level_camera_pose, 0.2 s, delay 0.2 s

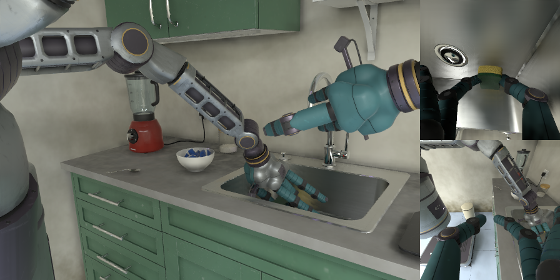R 148 149 732, -72 35 60, 64 0 77, 19, tips 0 -25 232, 37 164 207, 0 22 235, -37 164 206. L 237 533 1196, 37 85 38, -78 6 63, 44, tips 0 38 233, 37 -159 211, 0 -34 236, -37 -158 213. Camera 1332, -1 23 97, 100 4 0
R537537433428535560564500577019t500500500i500500500m500500500r500500500 L559633549537585538422506563044t500500500i500500500m500500500r500500500

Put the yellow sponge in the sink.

Rt500499500m500501500 L559636549538584538423507563028t500496499i500497497m500506498r500495495
